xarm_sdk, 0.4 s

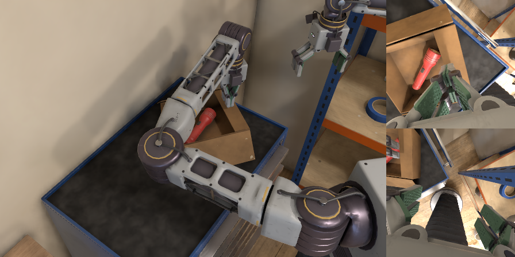R 502 74 284, 0 0 -100, 0 -100 0, 112. L 579 302 132, 0 0 -100, 15 -99 0, 0. Camera -276 562 966, 66 -11 -74, -16 -99 1
right.set_servo_cartesian([502.3, 73.9, 284.4, 179.9, 0.0, 0.0])
right.set_gripper_position(849)
left.set_servo_cartesian([578.8, 302.1, 131.6, -179.9, 0.0, 8.7])
left.set_gripper_position(0)

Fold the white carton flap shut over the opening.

right.set_servo_cartesian([503.0, 74.1, 284.3, 180.0, 0.0, 0.0])
left.set_servo_cartesian([580.6, 302.1, 157.4, -179.9, 0.1, 8.8])
